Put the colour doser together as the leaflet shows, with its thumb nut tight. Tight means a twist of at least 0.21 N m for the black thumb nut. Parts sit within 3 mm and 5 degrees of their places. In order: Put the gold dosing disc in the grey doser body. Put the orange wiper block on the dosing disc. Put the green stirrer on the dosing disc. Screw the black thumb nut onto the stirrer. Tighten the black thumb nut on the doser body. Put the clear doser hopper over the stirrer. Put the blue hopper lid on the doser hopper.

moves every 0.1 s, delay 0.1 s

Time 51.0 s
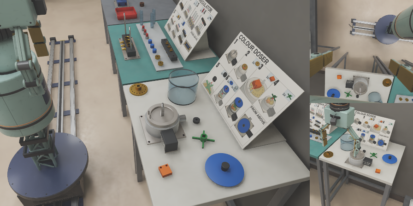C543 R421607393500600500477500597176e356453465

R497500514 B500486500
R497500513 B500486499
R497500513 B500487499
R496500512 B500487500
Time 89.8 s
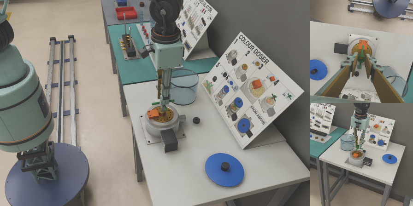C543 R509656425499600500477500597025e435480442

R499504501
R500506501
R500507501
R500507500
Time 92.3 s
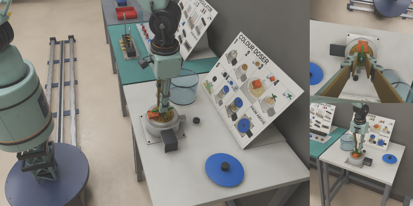C543 R508666425499600500477500597025e441485441

R500502500
hold
hold
R500501500501500500519
R500500500
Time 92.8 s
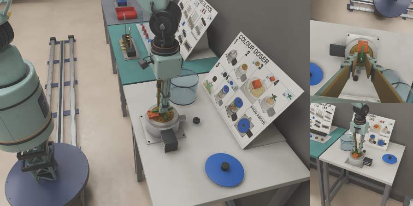C543 R508666425499600500477500597025e441485440

hold
hold
hold
hold
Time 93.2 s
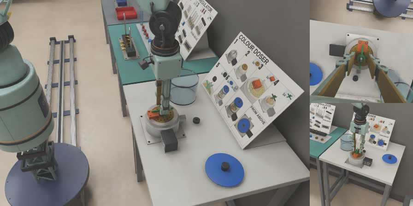C543 R508666425499600501477499597044e441485440

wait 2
R500494500500498500500
R500486500500495500500
R500476500500492500500
R501471500500490500500
R503468501500486500500
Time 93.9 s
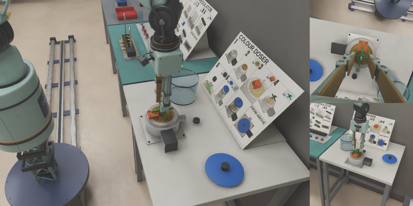C543 R509659425500600501469499595044e435480442

R506471501500483500500
R509479501500481501500
R511488501500480501500
R514495502500481501500
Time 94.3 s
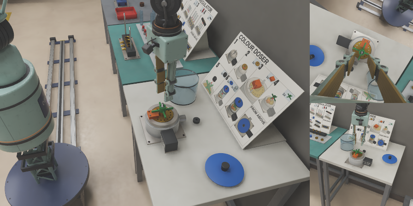C543 R511648426500600500446500584044e431478443

R515498502500481500500
R515501502500481500500
R514502502500481500500
R515503503500481499500
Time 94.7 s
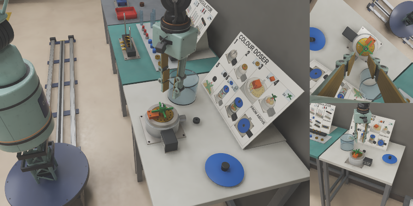C543 R517648426499600500425499566044e435480444

R516504503500481499500
R515504503500481499500
R516504503500481500500
R515503502500481499500
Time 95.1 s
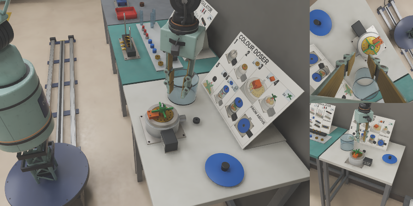C543 R523649428499600500410499543044e440483444

R516504502500481499500
R515504502500481499500
R515504502500481499500
R515503502500481499500
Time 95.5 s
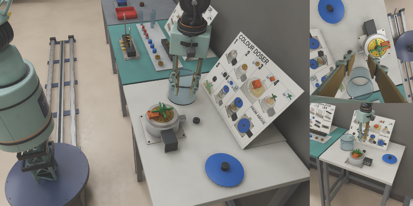C543 R529651429499600499401499516044e444487444

R516503503500481499500
R516505503500481500500
R515505503500482500500
R514505502500481499500
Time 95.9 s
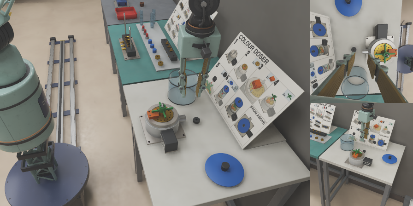C543 R536652430498600499401498488044e449490445

R513507502500481499500
R511509502500481499500
R511510502500481499500
R509511501500481499500
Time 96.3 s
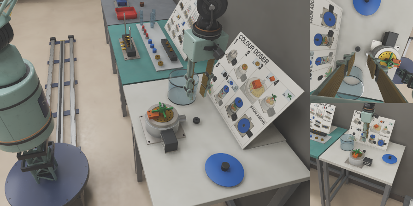C543 R541655431499600499408499461044e453494445

R508514501500481499500
R506518501501482499500
R504518501500482499500
R503521500500481499500
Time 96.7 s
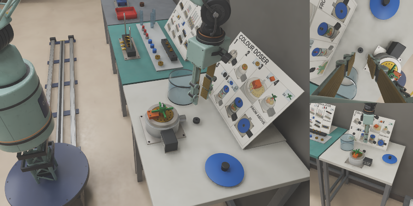C543 R544661431499600500422499437044e458498445

R501523501500481500500
R500525500500481500500
R500527500500482499500
R500529500500485499500
